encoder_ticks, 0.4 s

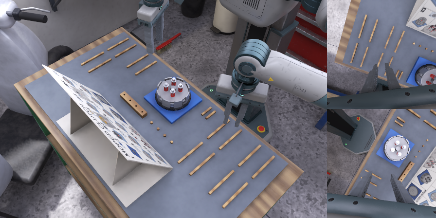R joints 93 30 -82 124 -82 97 162, 469 -92 207, 0 0 -100, 92 38 0, 60. L joints 82 57 -76 126 91 -99 98, 488 288 161, 0 0 -100, 50 -87 0, 24. Torso joints 733. Camera 976 531 909, -39 -45 -81, -75 66 -1
3109,2393,1118,3456,1110,3148,3886,60,2983,2699,1185,3477,3080,926,3161,24,733

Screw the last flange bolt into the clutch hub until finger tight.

done
